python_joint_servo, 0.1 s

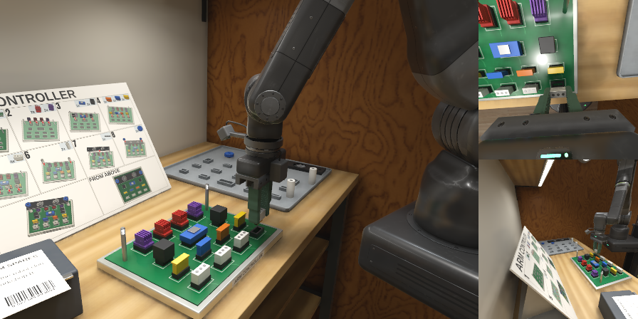R joints -50 38 115 0 26 31, 330 220 66, 0 0 -100, 33 -94 0, 29. Torso joints 486. Base. Camera -105 638 375, 73 -61 -32, -63 -78 4
arm.servo_j([-0.871, 0.668, 2.015, -0.001, 0.460, 0.533])
arm.gripper.move(0.029)
torso.move(0.486)
base.move(0.000, 0.000, 0.000)

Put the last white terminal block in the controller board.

arm.servo_j([-0.869, 0.690, 2.015, -0.001, 0.439, 0.532])
arm.gripper.move(0.000)
